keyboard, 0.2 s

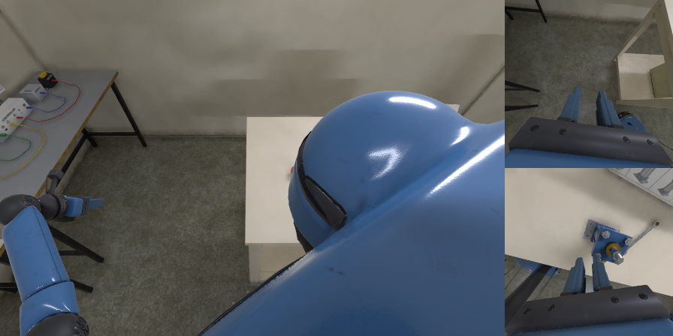R 490 678 492, 0 100 0, 88 0 47, 17. L -521 669 380, 9 82 56, 99 0 -16, 30. Base. Head -48 52. Camera 876, 0 79 62, 100 0 0

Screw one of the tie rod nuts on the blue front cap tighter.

R> d2 s3 e4
